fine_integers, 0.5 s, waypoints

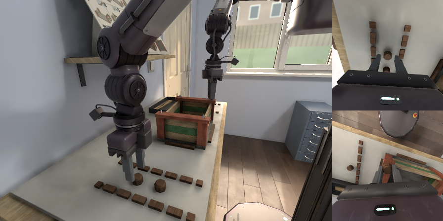R 379 4 143, 0 0 -100, -46 89 0, 26. L 468 458 51, 0 0 -100, 9 -100 0, 40. Camera 250 702 323, 43 -83 -34, -89 -45 -3
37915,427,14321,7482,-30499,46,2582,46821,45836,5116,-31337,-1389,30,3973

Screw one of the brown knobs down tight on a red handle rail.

37912,432,13721,7468,-30529,8,0,46792,45782,5063,-31379,-1298,68,3973
